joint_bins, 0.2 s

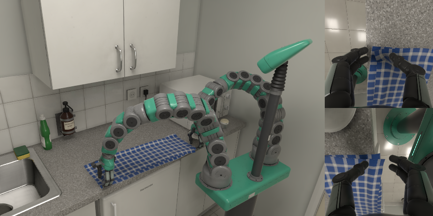R joints -78 2 28 27 -61 25 -95, 293 173 36, 3 1 -100, -99 -14 -4, 46, tips 0 -33 146, 12 31 147, -12 31 147. L joints 58 9 14 22 -27 18 128, 253 794 38, 11 18 -98, 98 12 14, 47, tips 0 33 146, 12 -31 147, -12 -31 147. Camera -706 1106 870, 76 -51 -40, -54 -84 5

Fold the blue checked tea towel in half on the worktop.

122 126 127 126 132 131 125 95 128 128 128 128 128 128 128 128 128 127 127 128 126 129 131 126 95 128 128 128 128 128 128 128 128 128
